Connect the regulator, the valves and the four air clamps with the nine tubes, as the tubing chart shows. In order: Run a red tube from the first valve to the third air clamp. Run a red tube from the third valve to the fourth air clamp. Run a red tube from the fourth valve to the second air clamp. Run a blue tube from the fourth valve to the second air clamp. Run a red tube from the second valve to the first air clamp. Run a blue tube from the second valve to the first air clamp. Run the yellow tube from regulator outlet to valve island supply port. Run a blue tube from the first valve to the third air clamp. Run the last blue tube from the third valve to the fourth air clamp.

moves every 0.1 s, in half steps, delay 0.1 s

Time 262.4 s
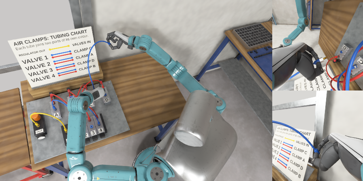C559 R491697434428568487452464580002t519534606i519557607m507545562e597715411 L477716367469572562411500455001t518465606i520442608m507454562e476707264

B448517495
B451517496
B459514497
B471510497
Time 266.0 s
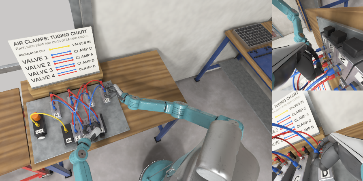C559 R482756396409541497496500600002t519534606i520557607m507545562e598743365 L468755343461540583410500457002t518465606i520443607m507454562e493734230

hold
R501504503503500508500 L501504498503500499500
R503508504503500515500 L499506497506500496500
R504512502504500518500 L499508497509500496500
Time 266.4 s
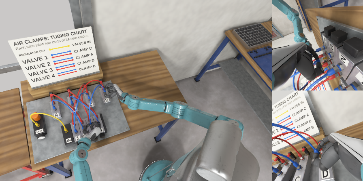C559 R482757396407536497496499600002t519534606i520557607m507545562e599745365 L468755343461539583410502457002t518465606i520443607m507454562e493735230

R503510499504500518500 L501508498509500496500
R501514498503500511500 L500510500
R500512500e502500501 L500512500
R500512500e501494507 L502512501
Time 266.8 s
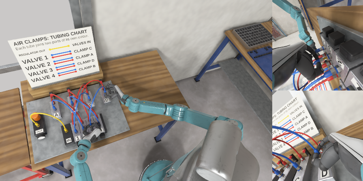C559 R482759396404528498497496600002t519534606i520557607m507545562e600748363 L468757343462537585410505457002t518465606i520443607m507454562e495738230

R502512501e501494507 L502512501
R500510500 L500510500t501491496i500509494
Ri501490493m500500501 Lt502489495i501511493
Rt501511495i501488492 Lt502487494i502513492
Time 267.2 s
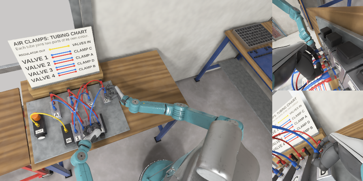C559 R482760396404528498497496600002t519534606i520557607m507545562e600747364 L468758343462536585410505457001t517465606i519443607m507454562e495738230

Rt501513494i501487491 Lt503485492i503514491
Rt501515493i501485490 Lt503483490i503516489
Rt502518491i502483488 L498504499t504481489i504517488
R502508501t501518490i502482487 L498508499i504518488
